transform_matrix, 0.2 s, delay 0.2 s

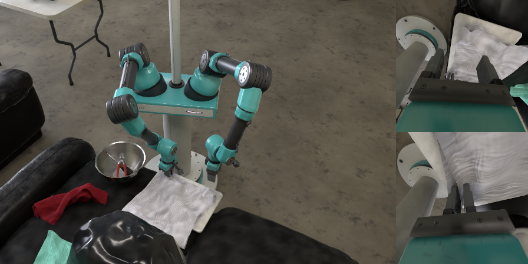R 375 13 529, 2 -2 -100, 86 -50 2, 10. L 472 263 679, 1 0 -100, 96 -29 1, 70. Camera 1647 305 2057, -72 -8 -69, -12 99 1
right matrix: 0.503 0.864 0.019 0.375 0.864 -0.503 -0.015 0.013 -0.003 0.024 -1.000 0.529; gripper: 0.010
left matrix: 0.289 0.957 0.014 0.472 0.957 -0.289 -0.004 0.263 0.000 0.015 -1.000 0.679; gripper: 0.070

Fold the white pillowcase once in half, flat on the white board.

right matrix: 0.505 0.863 0.018 0.380 0.863 -0.505 -0.014 0.010 -0.003 0.023 -1.000 0.529; gripper: 0.005
left matrix: 0.290 0.957 0.012 0.472 0.957 -0.290 -0.005 0.263 -0.001 0.013 -1.000 0.679
